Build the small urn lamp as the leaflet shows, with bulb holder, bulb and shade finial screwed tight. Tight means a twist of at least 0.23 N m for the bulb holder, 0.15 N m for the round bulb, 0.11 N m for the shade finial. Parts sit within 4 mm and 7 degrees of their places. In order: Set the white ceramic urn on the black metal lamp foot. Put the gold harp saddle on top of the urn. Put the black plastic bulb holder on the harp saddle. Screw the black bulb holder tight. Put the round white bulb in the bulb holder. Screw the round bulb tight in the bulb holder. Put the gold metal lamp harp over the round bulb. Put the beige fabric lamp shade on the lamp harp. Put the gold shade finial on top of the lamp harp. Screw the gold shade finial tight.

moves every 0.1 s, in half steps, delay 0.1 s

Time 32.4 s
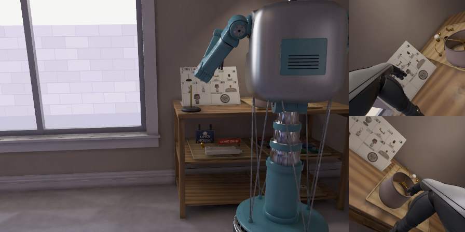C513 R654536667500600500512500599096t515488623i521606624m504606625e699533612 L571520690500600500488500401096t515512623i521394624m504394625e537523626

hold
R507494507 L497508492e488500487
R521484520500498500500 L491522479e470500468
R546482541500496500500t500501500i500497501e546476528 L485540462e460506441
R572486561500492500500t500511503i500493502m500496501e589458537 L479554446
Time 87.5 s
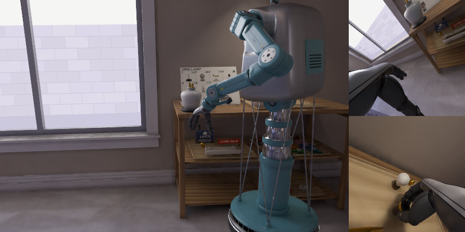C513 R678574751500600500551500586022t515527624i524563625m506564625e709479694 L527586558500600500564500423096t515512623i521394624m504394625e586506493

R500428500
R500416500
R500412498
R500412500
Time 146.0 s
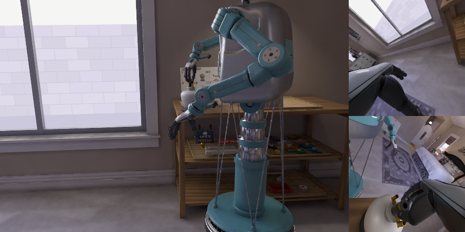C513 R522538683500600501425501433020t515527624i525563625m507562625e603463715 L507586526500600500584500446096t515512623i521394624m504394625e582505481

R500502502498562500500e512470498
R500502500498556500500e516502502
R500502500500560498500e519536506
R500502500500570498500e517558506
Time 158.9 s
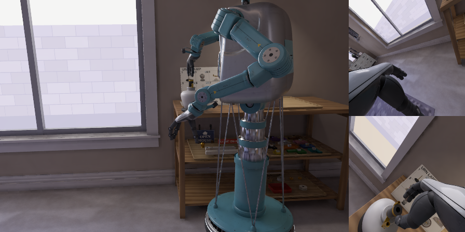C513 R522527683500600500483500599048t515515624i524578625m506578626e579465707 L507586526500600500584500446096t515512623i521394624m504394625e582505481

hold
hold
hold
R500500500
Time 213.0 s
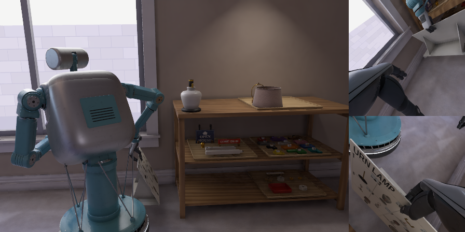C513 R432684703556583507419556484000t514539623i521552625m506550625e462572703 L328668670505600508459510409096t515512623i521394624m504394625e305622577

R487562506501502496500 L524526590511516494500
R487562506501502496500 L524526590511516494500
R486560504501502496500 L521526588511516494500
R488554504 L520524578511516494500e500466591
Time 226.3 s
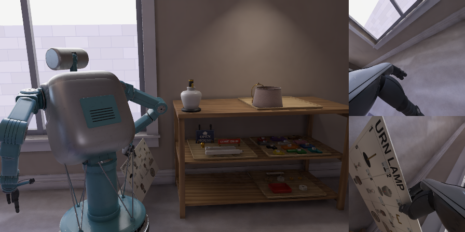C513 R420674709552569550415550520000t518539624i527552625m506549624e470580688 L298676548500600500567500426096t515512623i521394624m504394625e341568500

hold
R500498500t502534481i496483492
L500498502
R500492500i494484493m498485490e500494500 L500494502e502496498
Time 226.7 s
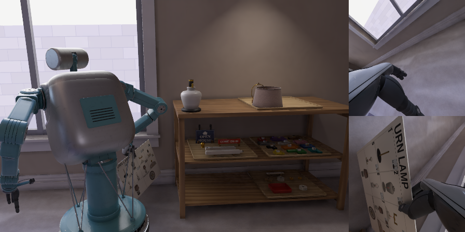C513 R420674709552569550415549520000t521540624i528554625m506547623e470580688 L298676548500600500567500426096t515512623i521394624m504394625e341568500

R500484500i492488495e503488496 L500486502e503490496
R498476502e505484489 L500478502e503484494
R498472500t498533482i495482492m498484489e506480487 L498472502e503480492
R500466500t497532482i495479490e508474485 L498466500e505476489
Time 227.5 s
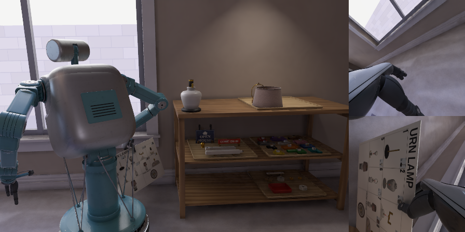C513 R420661709552569550415549520000t522543622i519554625m506547623e472569684 L298663549499600501567502426096t515512623i521394624m504394625e343558496

R500444500502500502500t492528484i500474486m499487491e511456489 L500446500e506458485
R500452500t491526485m499490493e508462487 L500454500e506464487
R500458498t487527484i498479490m500498499e506468487 L500458500e504468487
R500460498t485528483i496479489m500498499e505468489 L500460500e503470490
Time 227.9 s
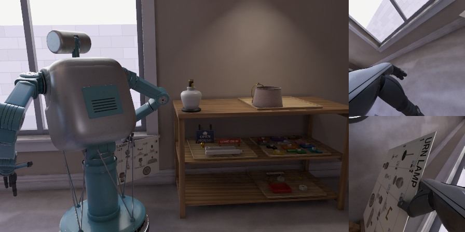C513 R420651709552569551415549520000t528544622i523554626m505540620e474561681 L298652549499600501567502426096t515512623i521394624m504394625e344550493

R500458500t484529483i495480490e505468489 L500460500e505470489
R500458500t483528483i495479490m500497498e505468489 L500460500e505470489
R500460500t482528483i496481492m500498499e505468489 L500462500e503470490
R500460500i495483493e503468490 L500462500e503470490
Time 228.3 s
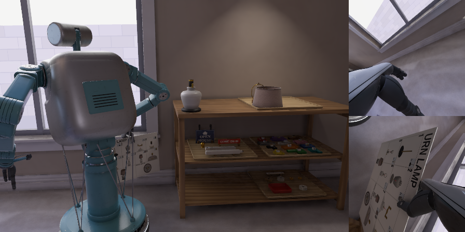C513 R420642709552569551415549520000t528545622i525555626m505543621e475554679 L298644549499600501567502426096t515512623i521394624m504394625e345544490

R498458500i495479490m500495497e503468490 L500460500e503470490
R498460500i496476488e503468490 L500460500e503470490
R500460500t485526484i496474487e503466490 L500460500e503470492
R500454498e505462489 L500456500e503468490
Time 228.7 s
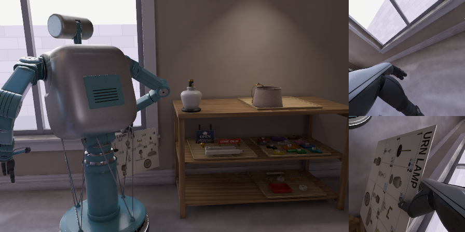C513 R420634710552569551415548520000t524545622i522556626m503545623e476547677 L298635549499600501567502426096t515512623i521394624m504394625e345537488

R500454498i496479490e505462489 L500458498e503466490
R500454500t485528483i495480491m502492495e503462492 L500456500e503466490
R500456500e503464492 L500456500e503466492
R500456498i493483492m501489493e503464492 L500458500e503466492
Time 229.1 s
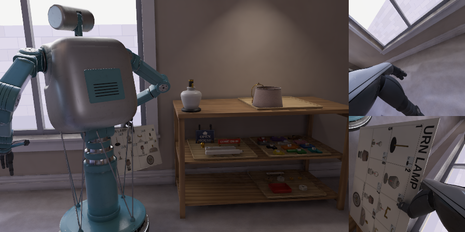C513 R420624710551569551415548520000t523542623i528555626m506549625e477539675 L298626549499600501567502426096t515512623i521394624m504394625e346530486

R500458498i492485493m497487492e503466490 L500460500e503468492
R500458500498500498500e501466492 L500460500e503468494
R500460500t489529483i494479490m498485491e501464492 L500460500e501468494
R500456500m499487492e501462492 L500456500e501466492
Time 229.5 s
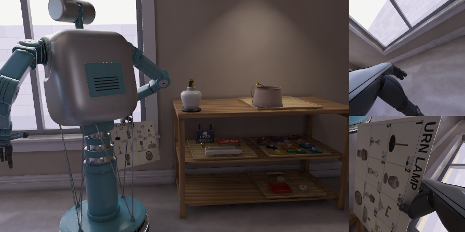C513 R420616709552569550415549520000t519542623i525556626m506549625e477532673 L298617549499600501567502426096t515512623i521394624m504394625e346523485

R500454498e503460492 L500454498e501464492
R500454498t489530483i494482492e503460494 L500454498e503464492
R500456500e501462494 L500458500e501466494
R500458500i493486494m500485491e501462494 L500460500e501466494
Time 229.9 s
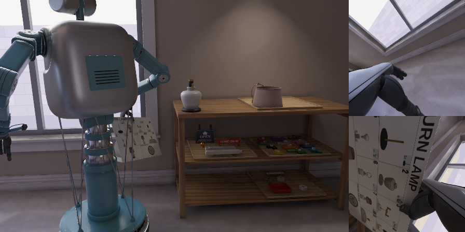C513 R420607709552569550415549520000t516540623i529553625m505551625e478524671 L298608549499600501567502426096t515512623i521394624m504394625e347515483

R500456500i492490496e501462494 L500460500e501466494
R500458500i493489495m500483490e501464494 L500458500e501466496
R500460500t498530484i495484492m499482490e499464492 L500460500500500498500e501466496
R498456498i495481490e499462494 L500456500e501464496
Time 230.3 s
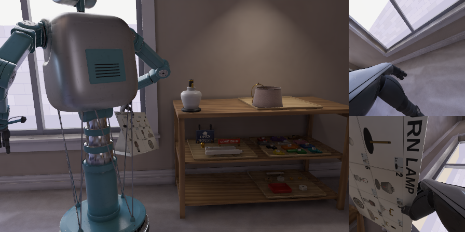C513 R421598709552569550415549520000t511541623i524554626m505552626e478516669 L298599549499600501567502426096t515512623i521394624m504394625e347508482

R500454498e501460494 L502456498e501462496
R502456500498500498500t499531483i493486493e501460494 L502458498e501462496
R500456500e499460494 L502458500498500500500e501464496
R498454500t502532483i495487493m498482489e499462494 L500456500e501464496
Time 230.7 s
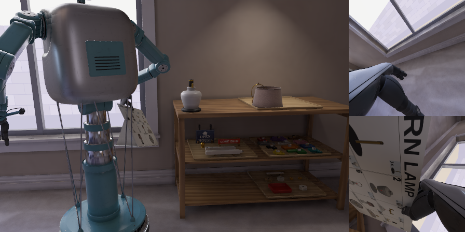C513 R421589709552569550415549520000t509540623i523551624m506552626e478508668 L298590549500600501567501426096t515512623i521394624m504394625e348500481

R500458498t503531484i496483492e499464494 L500458500e501464496
R502464498i498479489e499466492 L500464498e502468498
R500472498t504531484i499478488e497470490 L500472500e500472502
R500478500t503532483i496483491e497478492 L500480500e500478502
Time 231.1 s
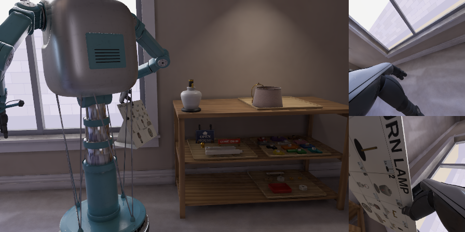C513 R421581709552569550415549520000t509540623i523551625m507552626e478501666 L298582548499600500567501426096t515512623i521394624m504394625e348493480

R500484500t504533483i496485492e498486496 L500486500e500486500
Rt506533483i496488494m497482489 Le502494500
Ri496490495m497481488
Rt507533483i496491496
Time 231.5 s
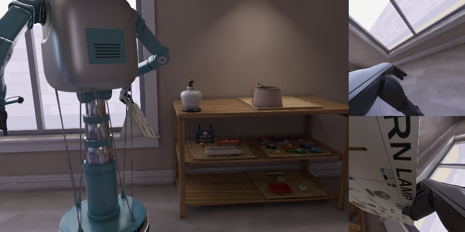C513 R421579709552569550415549520000t509539623i525548623m507552626e477499665 L298580549499600500567501426096t515512623i521394624m504394625e348492481

R498496500500500498500
Rt508533483i496487493
R500498498
L501498504
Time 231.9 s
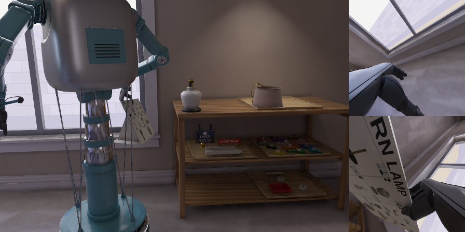C513 R420579709552569550415550520000t509539623i523551624m507552626e477499666 L298580549499600500567501426096t515512623i521394624m504394625e348492481

R500496498500500500500t508533483i497483492 L504494518500506500500
R499496496502498500500 L511490537502512500500
R499496494502496502500t509533482i497483491 L518486562502520500500
R501498492502496504500t509534482i496485491 L525482587502530500500
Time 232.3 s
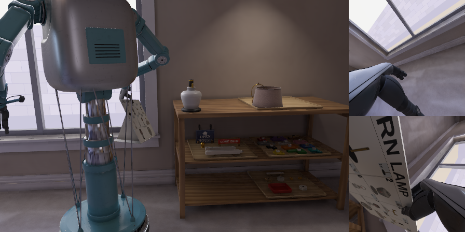C513 R420578708551569551415549519000t510539623i523550625m507552626e478499665 L300579554500600501563501422096t515512623i521394624m504394625e345494482

R501498492504494503500 L532478609504538499500
R502498488506492503500t509534482i496487493m498481488 L536476624506540499500
R502494486507490505500 L537474628504542499500
R502494486507490505500 L539472628504542498500
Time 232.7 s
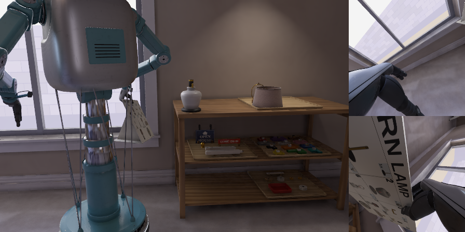C513 R421578706547569556413545517000t510539623i524550624m506552626e481498664 L307574578500600503540503408096t515512623i521394624m504394625e332502490

R500496486507490505500t511534482i496485493 L539470628506544497500
R500498482507490505500 L537470630506544499500
R502498482509490507500 L535470631506542499500
R504496483509490507500 L535470631506542497500e453542617
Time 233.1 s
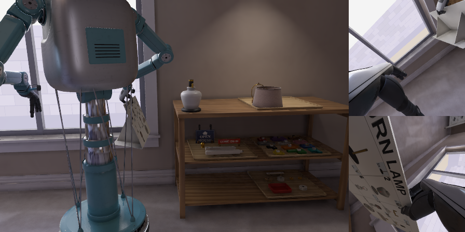C513 R420578703539568562410541513000t512539623i525550624m506551625e484496661 L315568605501600506510506401096t515512623i521394624m504394625e319512510

R504496485507490507500i494487493 L537472628504542498500
R502496488507490505500 L537472628504544499500
R502496486509490505500t510535481 L537474628506544499500
R502496484509490505500t510535481i493489494 L537476628506542497500
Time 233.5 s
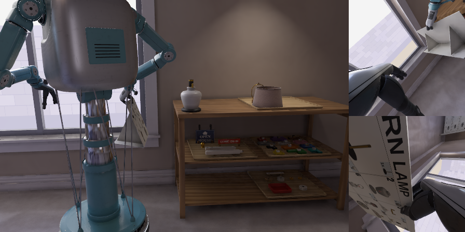C513 R421577701531566569407536508000t512539624i527549624m506551625e487495659 L322563632504600507478508403096t515512623i521394624m504394625e311517537

R502496484507490507500 L537474628506542497500
R502496484507490507500t511535481i494486493 L535472631506542499500
R504498483507490507500i497482491 L537470630506542499500
R504498483507490505500 L537470628506540499500
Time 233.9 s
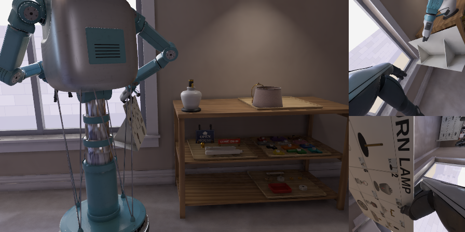C513 R421576698522563574405530503000t516539624i525552625m506550625e490493655 L330558659507599509450511414096t515512623i521394624m504394625e309512568

R502498486507492505500t505535481i493483491m499484490 L533474615504536499500
R501496490507492505500 L528480593504530499500
R501498492506492503500 L518486564504522499500e523442584
R501498492504494503500 L507492539502512502500e511454553
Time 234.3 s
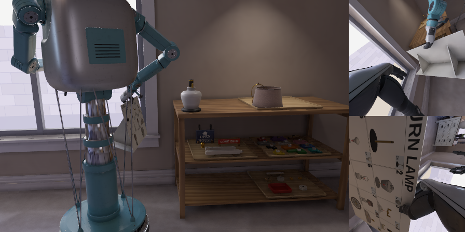C513 R421576695515560578404527498000t517539624i526551625m506550625e492493653 L337552681511599509430514430096t515512623i521394624m504394625e315499593

R501498494 L500498518e503476526
R499498496502498502500
hold
R500498498
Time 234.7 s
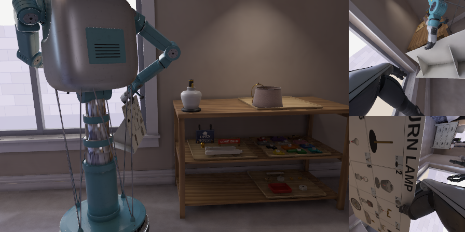C513 R421576694512559580403525496000t517539624i526551625m506550625e493493651 L338552685510599509428514432096t515512623i521394624m504394625e316496596

L498500500
hold
hold
R500498500500502500500 L494502487500496500500
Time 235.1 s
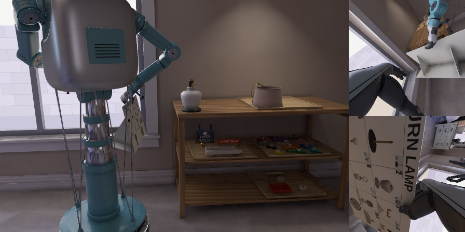C513 R421576694512559580403525496000t517539624i526551625m506550625e493493651 L338552685510599509428514432096t515512623i521394624m504394625e316496596

R498498502 L490506471500492500500e465518460
R496494502502504500500 L483512446498482500500
R499492504502506500500 L478512422496476499500
R499490506500510500500 L473514401496468499500e456550381
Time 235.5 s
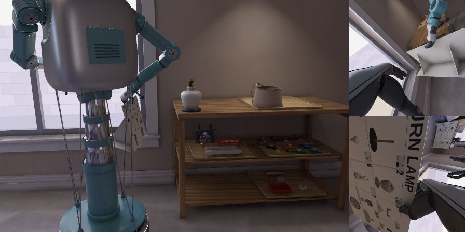C513 R421575695514559580403525498000t517539624i526551625m506550625e493493651 L335553677509599509434513426096t515512623i521394624m504394625e307502583

R497488508500512500500 L467516387498464498500e464546365
R497486510500514500500 L465518382496462501500e474536362
R498484512502514500500 L463518382496462501500
R496480515502516500500 L467518383496462499500
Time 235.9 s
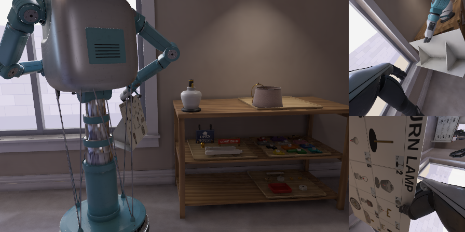C513 R421573697521559578403525507000t517539624i526551625m506550625e492494652 L328557653506599509456511411096t515512623i521394624m504394625e301510554

R496478515500520500500t504535481i493483491m499484490 L467518383496462499500
R496474515500522500500 L467518383496462501500
R496472517500522500500 L465518384496462501500
R496468517502522500500 L465518384494462501500
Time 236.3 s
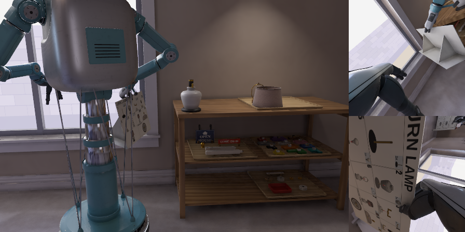C513 R421568700532559574405525521000t517539624i525552625m506550625e490497652 L321560629504600509483509402096t515512623i521394624m504394625e302510527

R496466515502522500500 L467520383494462501500
R496462515500522500500 L467518381494462501500
R496462515500522500500 L465516382496462501500
R498460512500522500500 L465516384496462501500
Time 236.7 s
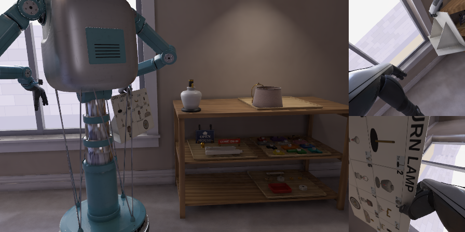C513 R420561703543559568410525536000t517539624i525552625m506550625e487499652 L313564604502600506511506401096t515512623i521394624m504394625e307501504

R498458512502524500500 L467520383496462501500
R497456510502524498500 L467522383494460501500
R495454511502522498500e477516511 L465520382494460501500
R495454511500522500500 L467518381494460501500e568454435
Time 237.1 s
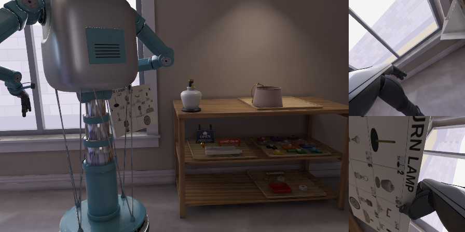C513 R420553705554559560417525550000t517539624i525552625m506550625e483503653 L306568579501600504538503408096t515512623i521394624m504394625e316489487

R496454513500524500500 L471518383494462501500e577460444
R496454513500524500500 L474518392496466501500
R495454511500522500500 L474516409496470501500
R496454513502522500500 L481514434496478501500
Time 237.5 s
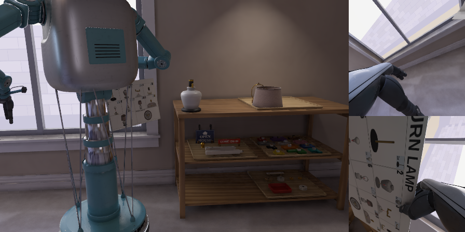C513 R420543707563559550427525563000t517539624i525552625m506550625e477506656 L299571556501600502560501420096t515512623i521394624m504394625e330482477

R496454513502522500500 L489510459496484501500
R496456517500524498500 L495504480
R496458519500524498500t503534482i494482491
R499458520500522500500
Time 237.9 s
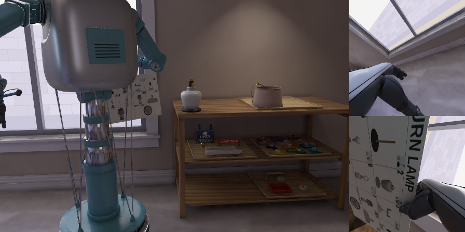C513 R419534710571559539438525575000t517539624i525552625m506550625e468510659 L297572549500600500567500426096t515512623i521394624m504394625e334481476

R499456520502522500500 L500502500
R499458524502522500500
R498460529502522500500e438522504
R500460530500524500500e414542477
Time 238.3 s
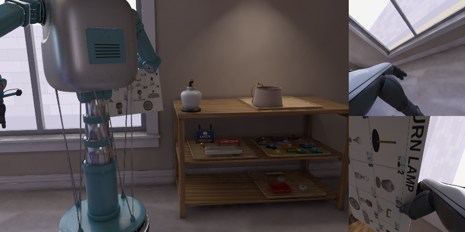C513 R419525714576559528451524584000t516539624i524552625m506550625e458512663 L297572549500600500567500426096t515512623i521394624m504394625e334481476

R502462528500524498500e402540472
R502464530500522498500e408524488
R500464534500522498500e420508502
R503466536502520498500e433496515
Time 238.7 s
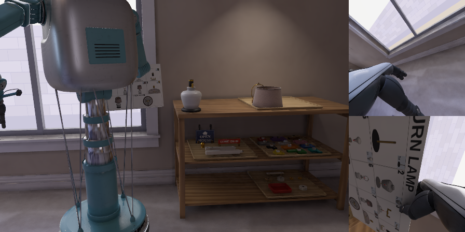C513 R420518720579559514466525591000t516540624i524552625m506550625e439518660 L297572549500600500567500426096t515512623i521394624m504394625e334481476

R502470534502518498500e446490519
R504474532502516500500e456486522
R502474528500516500500e463484523
R501478524500514500500e468484520
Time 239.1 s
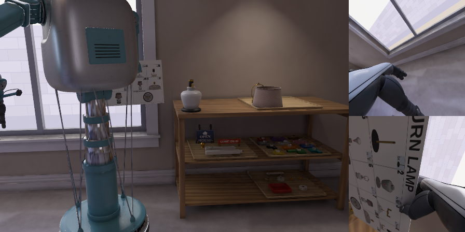C513 R421512727581559503478525594000t516540624i524552625m506550625e429515664 L297572549500600500567500426096t515512623i521394624m504394625e334481476

R501482520500512500500e474486517
R500484516502510500500e477488511
R502488514502506500500e479492507
R501492510502504498500e480496503
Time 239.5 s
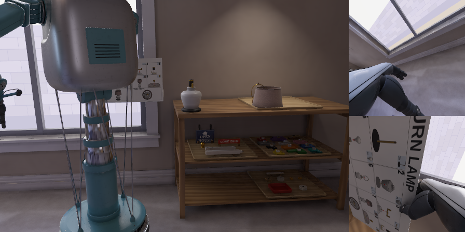C513 R421508731580559496487525596000t516540624i524552625m506550625e424513667 L297572549500600500567500426096t515512623i521394624m504394625e334481476

R501496506500502498500e484498498
hold
Rt502534482i495481490
R500498500
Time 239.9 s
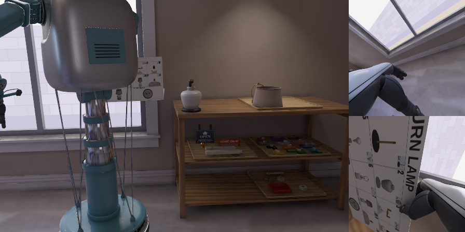C513 R421508732581559495488525596000t516540624i524552625m506550625e422512667 L297572549500600500567500426096t515512623i521394624m504394625e334481476

hold
hold
R500498500500502500500 B498498500
B493494501
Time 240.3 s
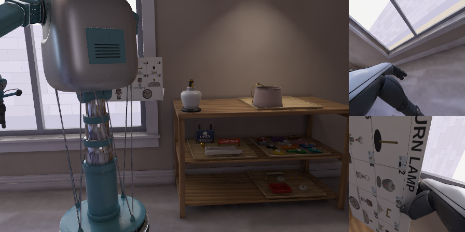C513 R421508732581559495488525596000t516540624i523552625m506550625e422512667 L297572549500600500567500426096t515512623i521394624m504394625e334481476

B486488503
B479481504
B473475506
L502498500 B467470507
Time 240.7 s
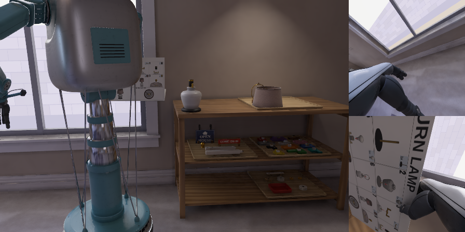C513 R429508731581559495488525596000t516540624i523552625m506550625e432512666 L307572547500600500568499427096t515512623i521394624m504394625e346481474

B461465508
B457461508
B454458509
B451456510
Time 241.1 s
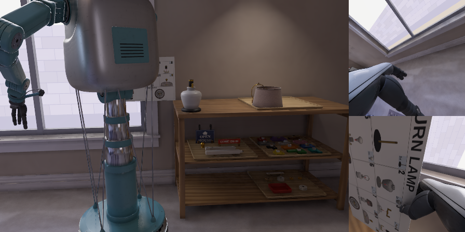C513 R449508730581559497486525596000t516540624i523552625m506550625e454512665 L331572542500600500570500428096t515512623i521394624m504394625e374481470

Rt501533482 B450455510
R500498498 B450455510
B450455510
B452456510
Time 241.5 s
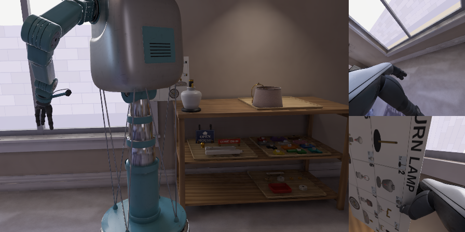C513 R474508728581559499483525595000t516540623i522552625m506550625e481512663 L362572538500600500572500431096t515512623i521394624m504394625e407481467

B455458509
B458462509
B462466508
B468471506
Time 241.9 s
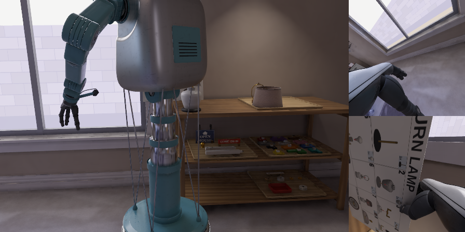C513 R496508728581559502480525595000t516540623i522552625m506550625e504512663 L389572534500600500574500433096t515512623i521394624m504394625e435481465

B474477505
B480483504
B487488503
B494494501
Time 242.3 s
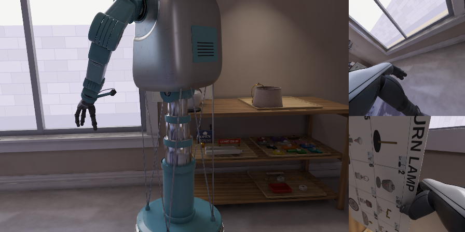C513 R508508728581559503479525595000t516540623i522552625m506550625e515512663 L404572532500600500575500434096t515512623i521394624m504394625e449481464

hold
hold
hold
hold
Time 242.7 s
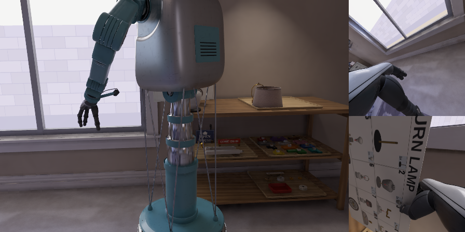C513 R508508728581559503479525595000t516540623i522552625m506550625e516512663 L405572533500600500575500434096t515512623i521394624m504394625e449481464

hold
hold
hold
R504500499500502500500
